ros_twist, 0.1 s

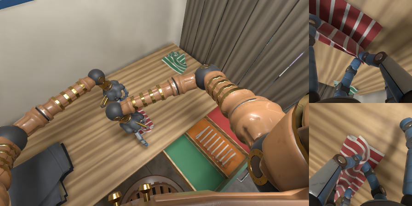R 490 -34 906, 10 -34 -93, -3 94 -35, 0, tips 0 -9 179, 115 0 177, 1 11 180, -115 0 177. L 711 34 905, 10 -33 -94, -6 94 -34, 0, tips 0 8 179, 115 0 177, -1 -12 179, -115 0 177. Base. Head -15 57. Camera 106 -17 1739, 52 -14 -84, -26 -97 0

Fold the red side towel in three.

right_twist: {linear: {x: 0.010, y: -0.053, z: 0.055}, angular: {x: 0.25, y: 0.06, z: 0.05}}
right_gripper: {position: 0.001}
right_thumb: {thumb_x: 0.000, thumb_y: 0.000, thumb_z: 0.000}
right_index: {index_x: 0.000, index_y: 0.000, index_z: 0.000}
right_middle: {middle_x: 0.000, middle_y: 0.000, middle_z: 0.000}
right_ring: {ring_x: 0.000, ring_y: 0.000, ring_z: 0.000}
left_twist: {linear: {x: 0.021, y: -0.047, z: 0.053}, angular: {x: 0.27, y: 0.05, z: 0.04}}
left_gripper: {position: 0.000}
left_thumb: {thumb_x: 0.000, thumb_y: 0.000, thumb_z: 0.000}
left_index: {index_x: 0.000, index_y: 0.000, index_z: 0.000}
left_middle: {middle_x: 0.000, middle_y: 0.000, middle_z: 0.000}
left_ring: {ring_x: 0.000, ring_y: 0.000, ring_z: 0.000}
cmd_vel: {linear: {x: 0.000, y: 0.000}, angular: {z: 0.00}}
head: {pan: 0.00, tilt: 0.00}
